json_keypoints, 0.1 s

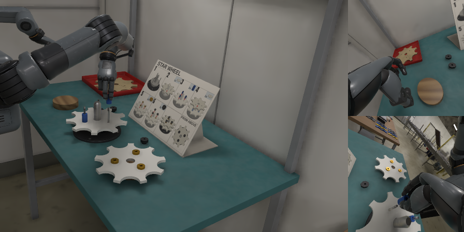R 492 -73 1041, -1 -1 -100, -66 -75 2, 13, tips 17 32 124, 25 60 124, 6 62 125, -14 43 56. L 465 342 1068, 4 -13 -99, -97 -25 -1, 21, tips 17 -20 108, 26 -72 109, 6 -44 74, -13 -40 66. Base. Camera -216 -1130 1539, 65 64 -41, 72 -68 9
{"right": {"points": [492.9, -71.6, 1161.4, 502.3, -61.3, 1041.1, 480.7, -85.6, 1041.7], "thumb": [16.9, 32.2, 123.8], "index": [24.7, 60.5, 123.9], "middle": [5.6, 62.0, 124.7], "ring": [-13.5, 42.6, 56.3]}, "left": {"points": [459.9, 357.5, 1186.5, 445.0, 336.4, 1067.5, 484.7, 346.9, 1067.8], "thumb": [16.9, -20.4, 107.9], "index": [26.3, -72.2, 108.7], "middle": [5.6, -43.5, 74.4], "ring": [-13.1, -40.0, 66.3]}, "base": [0.0, 0.0, 0.000]}

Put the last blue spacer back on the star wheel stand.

{"right": {"points": [493.4, -67.1, 1149.3, 499.2, -60.6, 1029.2, 485.9, -75.6, 1029.4], "thumb": [17.9, 44.9, 120.0], "index": [24.7, 55.7, 122.4], "middle": [5.6, 54.0, 121.0], "ring": [-13.4, 42.3, 56.6]}, "left": {"points": [459.5, 356.5, 1186.9, 444.7, 335.5, 1067.9, 484.3, 345.9, 1068.2], "thumb": [16.8, -20.4, 108.0], "index": [25.9, -72.2, 108.7], "middle": [5.6, -44.3, 73.7], "ring": [-13.2, -40.0, 66.4]}, "base": [0.0, 0.0, -0.001]}
